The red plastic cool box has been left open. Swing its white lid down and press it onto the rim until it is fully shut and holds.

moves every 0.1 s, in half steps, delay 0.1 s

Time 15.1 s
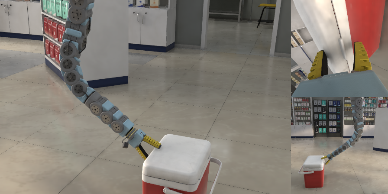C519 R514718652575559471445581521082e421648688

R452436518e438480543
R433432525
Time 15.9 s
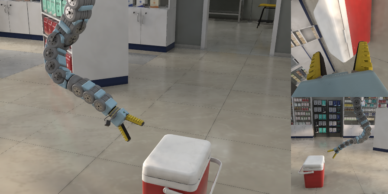C519 R491694661574560470444580522092e394637704

hold
hold
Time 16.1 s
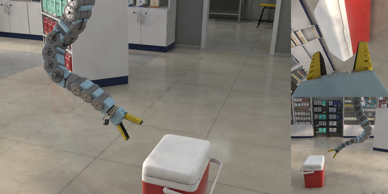C519 R490693661575559470445580521092e393636704

hold
hold
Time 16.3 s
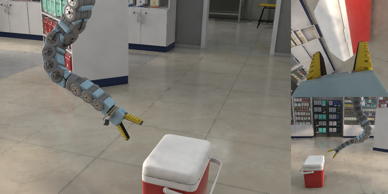C519 R490693661575559471445581521092e393636704

R500500502
hold
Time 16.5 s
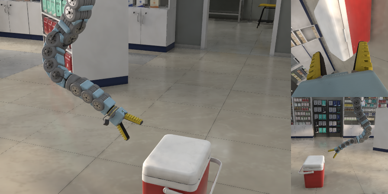C519 R490693661575559471445581521092e393636704

R500502502
hold
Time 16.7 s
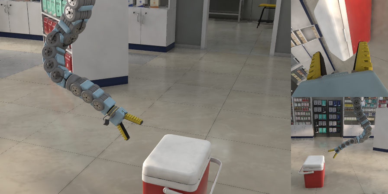C519 R490693662575559471445581521092e393636704

hold
hold
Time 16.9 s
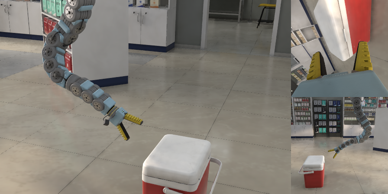C519 R490694661575559471445581521092e393636704

hold
hold
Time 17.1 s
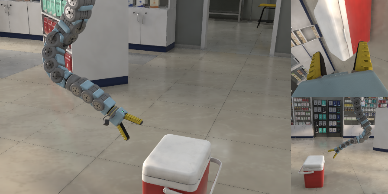C519 R490694662575559471445581521092e393636704

hold
hold
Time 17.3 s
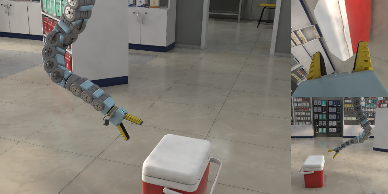C519 R490694661575559471445581521092e393636704

hold
hold
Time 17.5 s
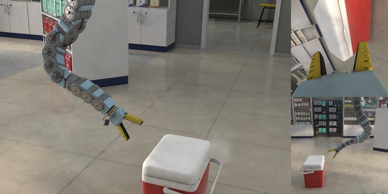C519 R490694661575559471445581521092e393636704

done
